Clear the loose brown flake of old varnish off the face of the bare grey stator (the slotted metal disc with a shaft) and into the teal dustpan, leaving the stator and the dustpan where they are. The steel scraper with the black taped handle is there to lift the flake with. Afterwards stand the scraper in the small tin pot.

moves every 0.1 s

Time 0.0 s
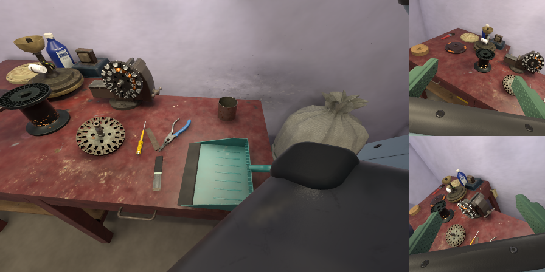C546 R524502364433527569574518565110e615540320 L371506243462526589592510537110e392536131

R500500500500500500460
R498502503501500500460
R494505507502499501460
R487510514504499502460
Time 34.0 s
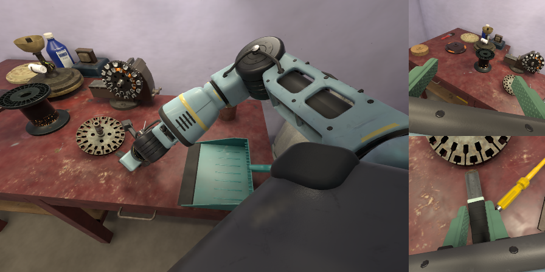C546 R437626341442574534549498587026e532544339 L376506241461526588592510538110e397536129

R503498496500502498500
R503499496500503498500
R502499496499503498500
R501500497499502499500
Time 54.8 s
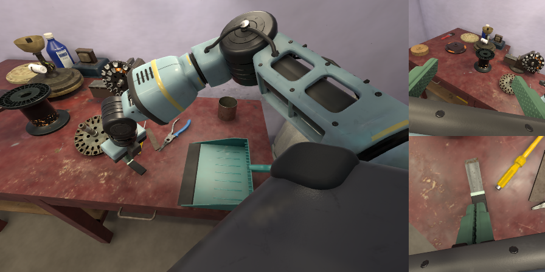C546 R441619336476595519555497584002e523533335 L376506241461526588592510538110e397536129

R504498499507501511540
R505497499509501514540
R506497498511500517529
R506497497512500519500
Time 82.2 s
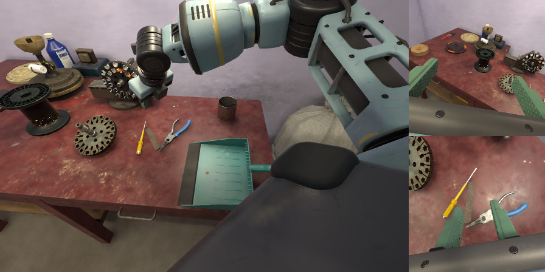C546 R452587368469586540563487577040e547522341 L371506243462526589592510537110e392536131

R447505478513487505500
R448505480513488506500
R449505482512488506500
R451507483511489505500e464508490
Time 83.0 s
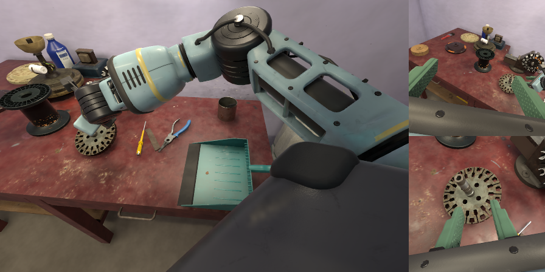C546 R410595355444566550539468586040e515531333 L371507243462526589592510537110e392536131

R471517501505495502500
R477514501504496502500
R484509503503498501500
R491505502502499501500
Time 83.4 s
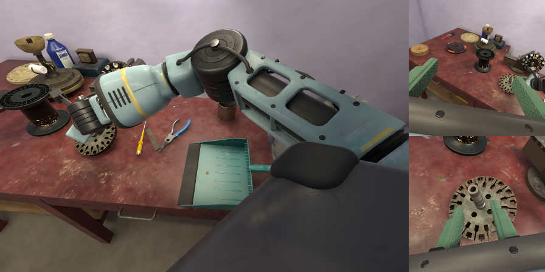C546 R401600355440562550535464586040e507538329 L371506243462526589592510537110e392536131

hold
R500501501
hold
hold
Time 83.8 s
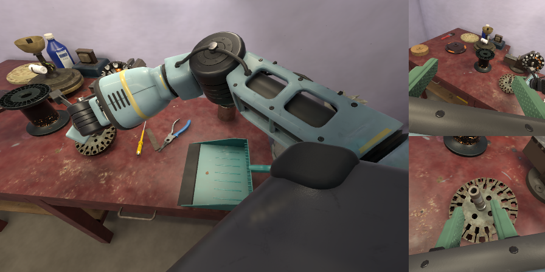C546 R401601355440562551535464586040e506539328 L371506243462526589592510537110e392536131

R498502502
R496505505
R492510508
R488513511
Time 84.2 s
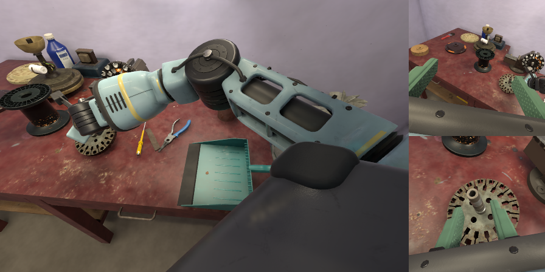C546 R398604358440562551535464586040e504541327 L371506243462526589592510537110e392536131

R485516513501499499500
R484517515
R485517514
R486514512
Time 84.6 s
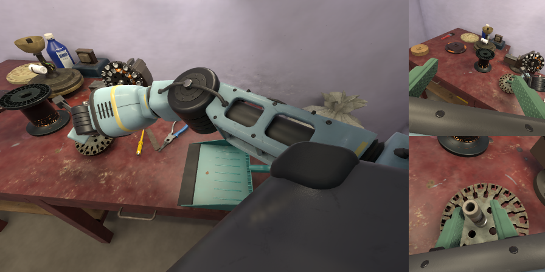C546 R391611364440562551534463586040e497550320 L371506243462526589592510537110e392536131

R490510509
R494506506
R497503503
hold
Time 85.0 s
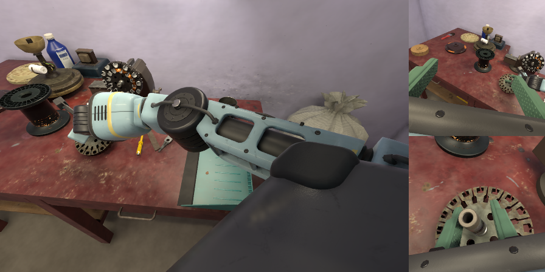C546 R389613366440562551534462586040e492556314 L371506243462526589592510537110e392536131

hold
hold
R500500500500500500460
hold
hold
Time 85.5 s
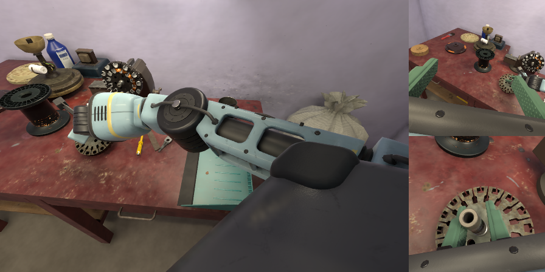C546 R389613365440562550534463586020e492556313 L371506243462526589592510537110e392536131

hold
hold
hold
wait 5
R501499500501500501500
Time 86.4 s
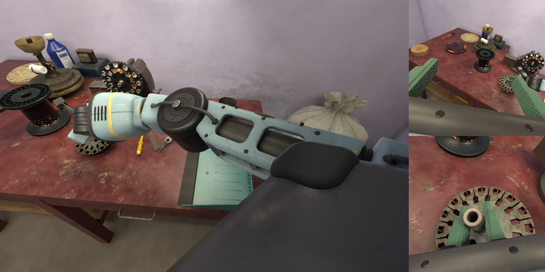C546 R389613365440562551534463586020e492556313 L371506243462526589592510537110e392536131

R502499500501500502500
R503498500501500504500
R504498501502500506500
R505498500502500507500
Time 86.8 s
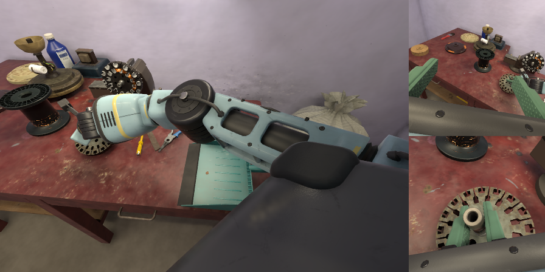C546 R390612365435556552537463586020e495555318 L371506243462526589592510537110e392536131

R507498500501500507500e512494514
R507498501501500508500e513496513
R507498501500500508500
R507497502499501508500
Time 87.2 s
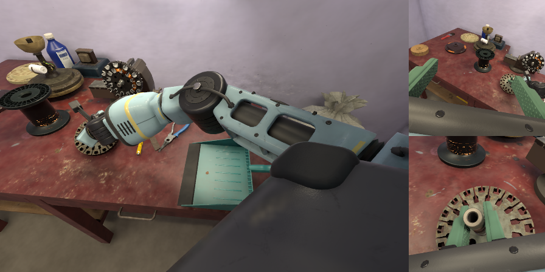C546 R393612365429548551541469586020e501554323 L371506243462526589592510537110e392536131

R506497502499501508500
R506497502499500508500
R507497502498500508500
R507497502497500507500
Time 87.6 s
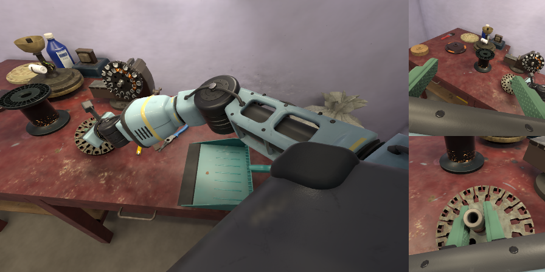C546 R399612364423540549544477587020e511558327 L376507241461526588592510538110e397536129

R507497502497501507500
R508497501496501506500
R508496500496500505500
R507496500497500504500
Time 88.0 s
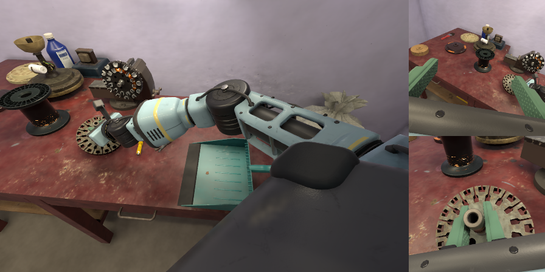C546 R402612364420537547546487588020e517562330 L376507241461526588592510538110e397536129

R504496499498500503500
R503496499499500502500
hold
R501497499500500501500
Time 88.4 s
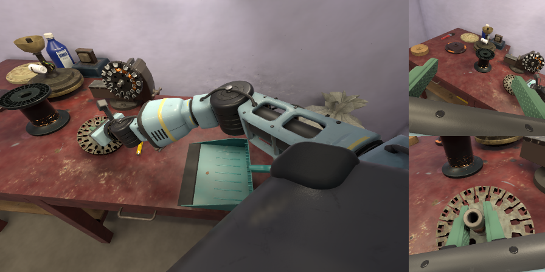C546 R403611364419536547546489588020e520563331 L376507241461526588592510538110e397536129

hold
hold
R500498498501499500500
R500499497501498499500
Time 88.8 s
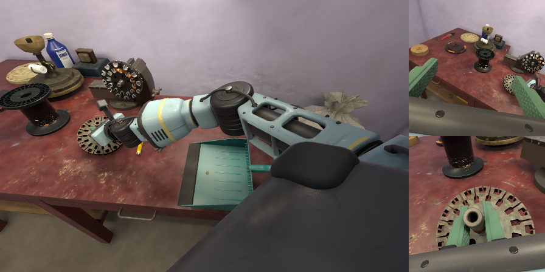C546 R403611364419535546545488588020e520564331 L376507241461526588592510538110e397536129

R500499496502498499500
R500500496502498499500
R500500497
hold
hold
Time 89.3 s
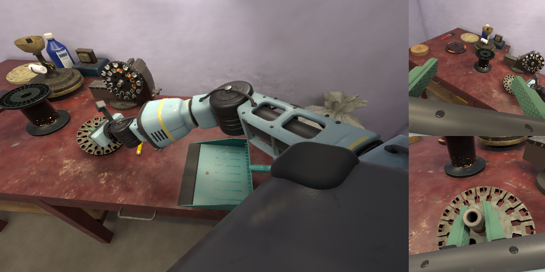C546 R399611365419535546544486589020e516563331 L371506243462526589592510537110e392536131

R501500498500499500540
hold
hold
R501502500499500500500
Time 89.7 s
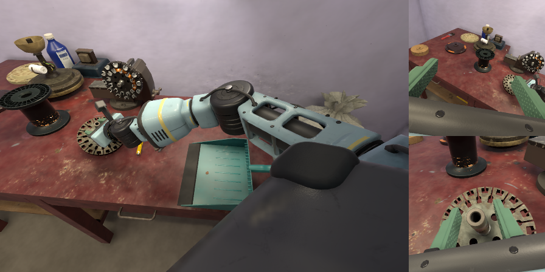C546 R399611365418535545543486589056e516563332 L371506243462526589592510537110e392536131

hold
hold
hold
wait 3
R502499499
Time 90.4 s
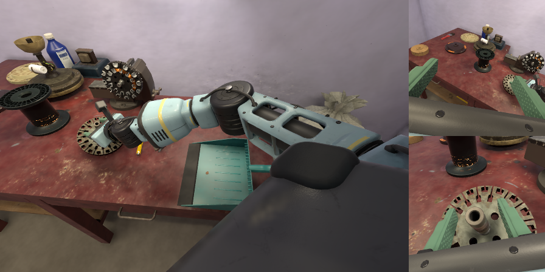C546 R399611364418535545543486589060e516563332 L371506243462526589592510537110e392536131

R505498497
R511495494
R517492490
R524489488
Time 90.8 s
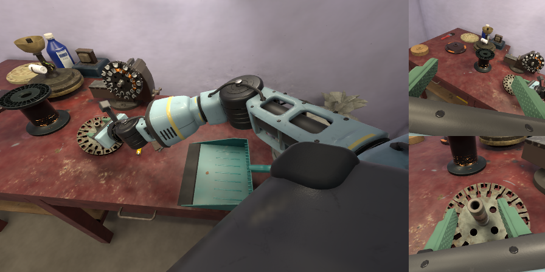C546 R405609361418535545543486589060e521561335 L371506243462526589592510537110e392536131

R530485486499501499500
R534480487497503498500
R536477491495505497500
R536475495493506496500e527469511
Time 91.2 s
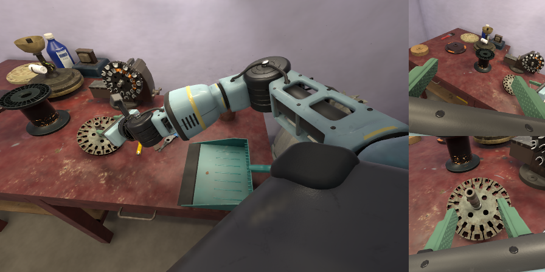C546 R420600357422540548548490587060e534554341 L371506243462526589592510537110e392536131

R535473498492508496500e524467508
R534473500491509496500
R534473501491508495500
R531476501491507495500
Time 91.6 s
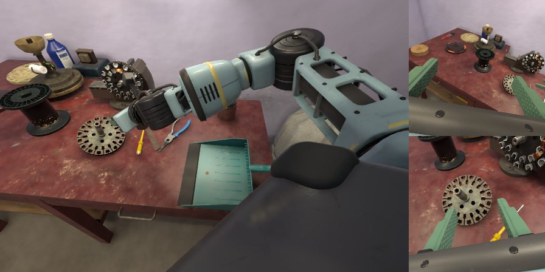C546 R435589357431551551558497582060e545541344 L371506243462526589592510537110e392536131

R526479501492507496500
R519484501495506497500
R512489501497503498500
R506494500498502499500
